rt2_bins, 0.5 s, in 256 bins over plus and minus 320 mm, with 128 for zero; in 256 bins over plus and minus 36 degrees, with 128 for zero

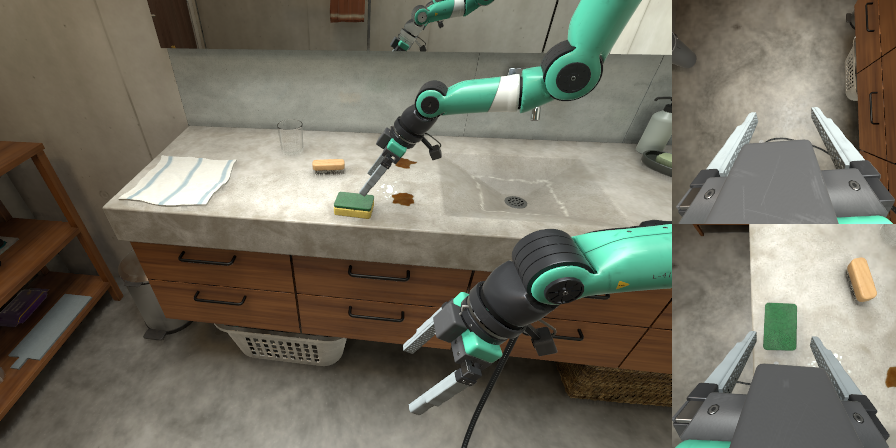R 387 -301 990, 50 -12 -86, -23 -97 0, 80. L 330 200 984, 48 0 -88, 0 -100 0, 80. Base. Camera 414 494 1482, 6 -78 -62, -100 -5 -2

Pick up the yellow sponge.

0 140 127 113 128 128 138 0 128 128 128 128 128 128 0 128 128 128
